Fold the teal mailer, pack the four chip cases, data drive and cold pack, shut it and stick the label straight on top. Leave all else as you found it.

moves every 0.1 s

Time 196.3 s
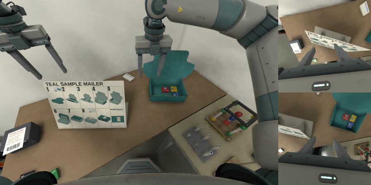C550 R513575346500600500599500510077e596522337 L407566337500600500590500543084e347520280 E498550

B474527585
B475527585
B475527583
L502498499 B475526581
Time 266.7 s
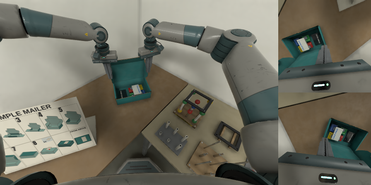C550 R515606393500600503408501460002e585538342 L454606377499600502401500488002e391512323 E498550

R489500492502524502500 L512502499503476499500
R490501493503523503500 L512502499504477500500e512494503
R495504490508516504500 L509505495508484501500
R500507487513509505500 L507509489514491503500
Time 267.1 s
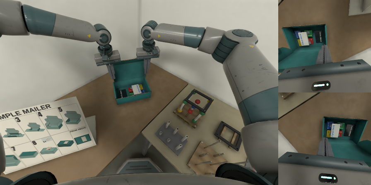C550 R512607391498600509402499483002e586538342 L458606376498600508406501466002e394509324 E498550

R504510484518503505500 L505513484518497505500
R505511484518501505500 L505513482518499505500e504493499
R504508488 L503510487513500504500
R502504494506500502500
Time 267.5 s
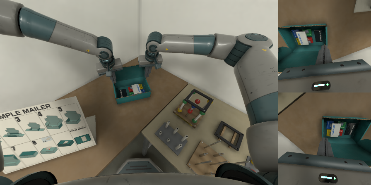C550 R513610387493596527401497483002e597540339 L459610372494596526406503465002e395505323 E498550

L500502498
hold
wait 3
R500498499500501500500
hold
